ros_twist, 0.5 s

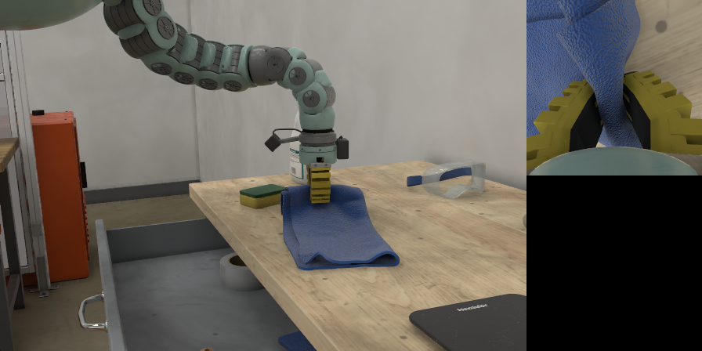R 393 -305 961, 0 0 -100, 87 50 0, 9. Camera -608 -718 1233, 86 46 -21, 46 -89 -3

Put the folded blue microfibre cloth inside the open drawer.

twist: {linear: {x: 0.000, y: -0.001, z: 0.087}, angular: {x: 0.00, y: 0.00, z: 0.00}}
gripper: {position: 0.008}
